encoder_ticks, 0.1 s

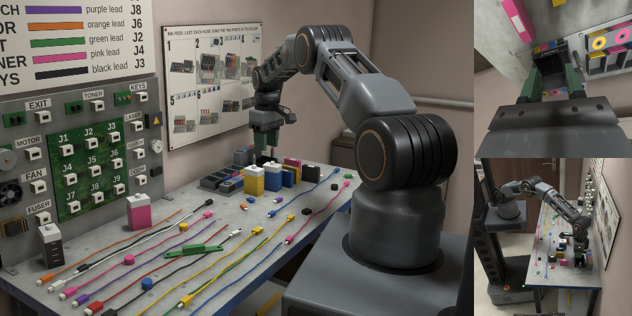R joints 48 59 55 0 66 -30, 469 -453 935, 0 -1 -100, 30 95 -1, 40. Torso joints 530. Base. Camera 4 690 1301, 42 -85 -32, -90 -44 0
2593,2718,2671,2046,2799,1705,40,530,0,0,2048

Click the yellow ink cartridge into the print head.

2603,2640,2772,2046,2781,1915,40,530,0,0,2048
